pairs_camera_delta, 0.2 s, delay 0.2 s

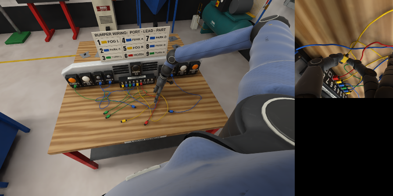R 86 -75 1095, -18 45 87, -33 81 -49, 63, tips 0 -13 175, 15 126 155, -15 19 178. Base. Head -30 53. Camera 1752, 0 -60 -80

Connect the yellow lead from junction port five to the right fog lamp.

position x=+32 y=-40 z=-10 rotation rx=-0.1 ry=+5.2 rz=+7.1 grip=-15 thumb thumb_x=+0 thumb_y=+8 thumb_z=-3 middle middle_x=+0 middle_y=-12 middle_z=-5 | base forward=+0 left=+0 turn_left=+0.0
